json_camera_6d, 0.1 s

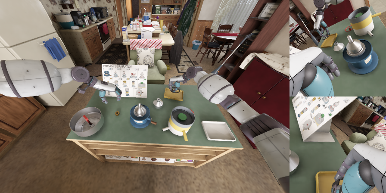R 254 -64 882, -1 71 70, -64 -54 54, 3, tips 21 41 153, 24 73 155, 9 56 79. L -228 23 678, 0 71 71, -92 27 -27, 60, tips 21 -18 153, 30 -98 154, 6 -98 155. Base. Head 0 45. Camera 1458, 0 -71 -71
{"right": {"position": [0.254, -0.064, 0.882], "rotation": [-0.765, 0.446, -0.465, -0.644, -0.540, 0.542], "gripper": 0.003, "thumb": [0.021, 0.041, 0.153], "index": [0.024, 0.073, 0.155], "middle": [0.009, 0.056, 0.079]}, "left": {"position": [-0.228, 0.023, 0.678], "rotation": [0.380, 0.653, -0.655, -0.925, 0.269, -0.268], "gripper": 0.060, "thumb": [0.021, -0.018, 0.153], "index": [0.030, -0.098, 0.154], "middle": [0.006, -0.098, 0.155]}, "base": [0.000, 0.000, 0.000], "head": [0.002, 0.784]}

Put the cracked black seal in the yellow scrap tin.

{"right": {"position": [0.255, -0.044, 0.902], "rotation": [-0.767, 0.452, -0.456, -0.642, -0.546, 0.539], "gripper": 0.000, "thumb": [0.022, 0.048, 0.150], "index": [0.025, 0.066, 0.152], "middle": [0.009, 0.056, 0.079]}, "left": {"position": [-0.227, 0.023, 0.677], "rotation": [0.380, 0.653, -0.655, -0.925, 0.269, -0.268], "gripper": 0.060, "thumb": [0.021, -0.018, 0.153], "index": [0.030, -0.098, 0.154], "middle": [0.006, -0.099, 0.155]}, "base": [0.000, 0.000, 0.000], "head": [0.002, 0.784]}
